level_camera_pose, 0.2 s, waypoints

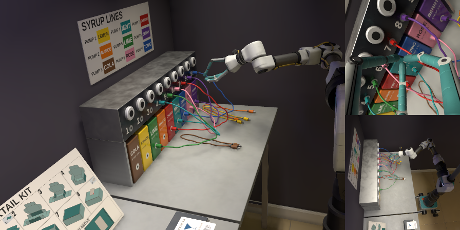R 119 523 1605, -75 49 44, 42 87 -25, 8, tips 0 -13 197, 8 4 196, -7 4 196. Base. Camera 1681, -4 41 91, 99 10 0
R530631651425549544542587475008t500500500i500500500m500500500 B500500500

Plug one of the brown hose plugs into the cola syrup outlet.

R543630642437570535529562428029t500492503i510506504m489507504
